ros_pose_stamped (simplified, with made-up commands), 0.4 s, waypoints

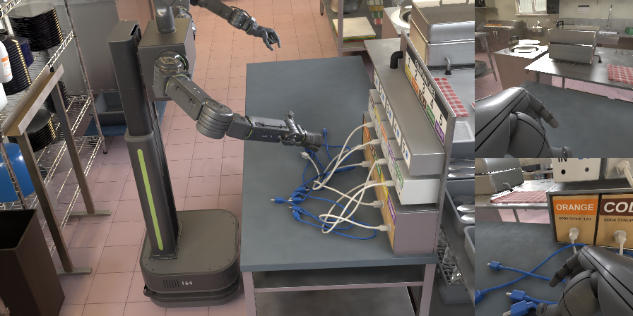R 547 -207 83, -6 70 -71, 99 -3 -12, 14, tips 13 21 104, 13 58 105, 5 37 63, -9 34 55, -18 33 50. L 446 355 228, 42 -50 -76, -77 -64 0, 17, tips 13 -19 104, 13 -60 105, 5 -37 62, -8 -34 56, -18 -33 50. Base. Camera 412 -1928 1178, -7 83 -55, 100 2 -9
right_pose: {position: {x: 0.5473, y: -0.2066, z: 0.0826}, orientation: {x: -0.678, y: -0.629, z: -0.233, w: 0.301}}
right_gripper: {position: 0.0139}
right_thumb: {thumb_x: 0.0129, thumb_y: 0.0210, thumb_z: 0.1041}
right_index: {index_x: 0.0126, index_y: 0.0582, index_z: 0.1052}
right_middle: {middle_x: 0.0055, middle_y: 0.0368, middle_z: 0.0625}
right_ring: {ring_x: -0.0086, ring_y: 0.0338, ring_z: 0.0552}
right_little: {little_x: -0.0177, little_y: 0.0333, little_z: 0.0498}
left_pose: {position: {x: 0.4457, y: 0.3552, z: 0.2281}, orientation: {x: 0.851, y: -0.396, z: 0.313, w: 0.146}}
left_gripper: {position: 0.0171}
left_thumb: {thumb_x: 0.0128, thumb_y: -0.0186, thumb_z: 0.1044}
left_index: {index_x: 0.0129, index_y: -0.0599, index_z: 0.1054}
left_middle: {middle_x: 0.0054, middle_y: -0.0368, middle_z: 0.0620}
left_ring: {ring_x: -0.0083, ring_y: -0.0343, ring_z: 0.0561}
left_little: {little_x: -0.0178, little_y: -0.0328, little_z: 0.0502}
base: {forward: 0.0000, left: 0.0000, turn_left: 0.000}

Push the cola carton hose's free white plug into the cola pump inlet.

right_pose: {position: {x: 0.5487, y: -0.2098, z: 0.0690}, orientation: {x: -0.567, y: -0.729, z: -0.207, w: 0.322}}
right_gripper: {position: 0.0138}
right_thumb: {thumb_x: 0.0128, thumb_y: 0.0201, thumb_z: 0.1043}
right_index: {index_x: 0.0125, index_y: 0.0579, index_z: 0.1051}
right_middle: {middle_x: 0.0047, middle_y: 0.0367, middle_z: 0.0622}
right_ring: {ring_x: -0.0086, ring_y: 0.0337, ring_z: 0.0546}
right_little: {little_x: -0.0174, little_y: 0.0333, little_z: 0.0499}
left_pose: {position: {x: 0.4457, y: 0.3548, z: 0.2282}, orientation: {x: 0.851, y: -0.397, z: 0.313, w: 0.145}}
left_thumb: {thumb_x: 0.0127, thumb_y: -0.0188, thumb_z: 0.1043}
left_index: {index_x: 0.0127, index_y: -0.0590, index_z: 0.1054}
left_middle: {middle_x: 0.0053, middle_y: -0.0369, middle_z: 0.0619}
left_ring: {ring_x: -0.0083, ring_y: -0.0342, ring_z: 0.0562}
left_little: {little_x: -0.0177, little_y: -0.0328, little_z: 0.0510}
